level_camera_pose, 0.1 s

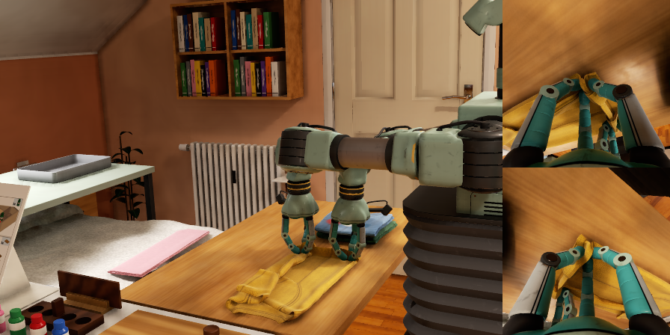R 219 538 1427, -4 100 3, -48 0 -88, 9, tips 0 -11 147, 9 9 147, -10 9 147. L 107 538 1490, 2 100 -1, 49 0 87, 10, tips 0 12 147, 10 -9 147, -9 -9 146. Base. Camera 558, -1 21 98, 100 5 0
R555635607496600503452500412009t500500500i500500500m500500500 L527635623502600499549500587010t500500500i500500500m500500500 B500500500

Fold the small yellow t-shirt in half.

R554630606496600502452500412000t500508496i501496500m500497499 L526630622502600499549500587000t500491496i500503500m499503501
